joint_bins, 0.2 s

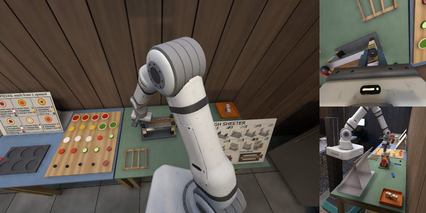R joints -48 32 117 0 31 46, 377 347 151, 0 0 -100, -2 100 0, 26. Torso joints 602. Base. Camera 0 166 810, 64 13 -76, 20 -98 0

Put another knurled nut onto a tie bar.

128 128 127 129 129 216 0 128 128 128 128
